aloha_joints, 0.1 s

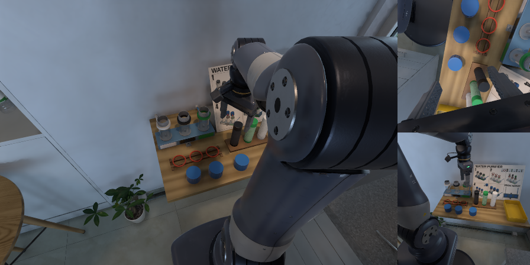R joints 18 10 97 0 74 41, 389 -108 270, 0 0 -100, 85 52 0, 80. Torso joints 547. Base. Head -17 50. Camera 14 130 719, 62 -19 -76, -30 -95 0
[0.316, 0.170, 1.686, -0.001, 1.285, 0.708, 0.73, 0.547, 0.000, 0.000, 0.000, -0.301, 0.868]

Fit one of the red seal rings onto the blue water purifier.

[0.244, 0.189, 1.700, -0.001, 1.251, 0.850, 0.73, 0.547, 0.000, 0.000, 0.000, -0.302, 0.868]
